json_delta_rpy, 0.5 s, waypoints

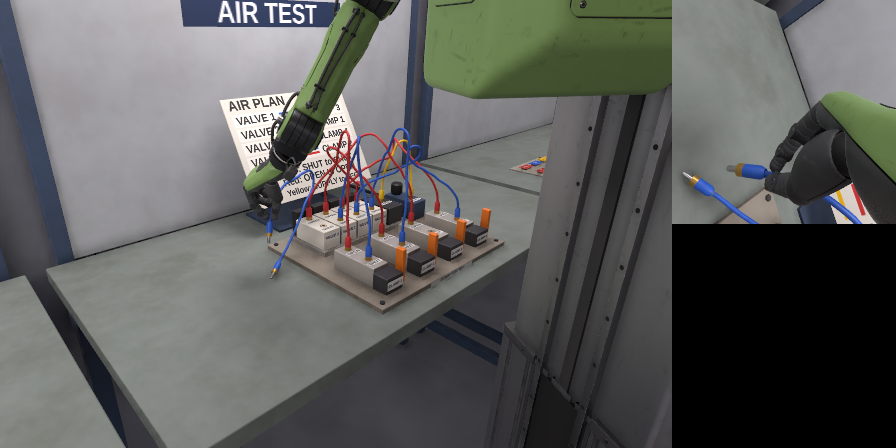R 250 -560 994, -21 -29 -93, 89 -46 -5, 0, tips 20 38 124, 22 56 125, 6 34 92, -11 41 109. Base. Camera 300 370 1361, -19 -90 -39, -98 20 0

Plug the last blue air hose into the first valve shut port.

{"arm": {"position": {"x": -38.7, "y": -11.7, "z": 14.0}, "rotation": {"roll": -10.2, "pitch": 3.9, "yaw": -5.8}, "thumb": {"thumb_x": 0.8, "thumb_y": 6.6, "thumb_z": -1.9}, "index": {"index_x": -0.9, "index_y": -6.8, "index_z": -2.6}, "middle": {"middle_x": 0.0, "middle_y": -0.4, "middle_z": -0.3}, "ring": {"ring_x": 0.1, "ring_y": -0.1, "ring_z": -0.2}}}
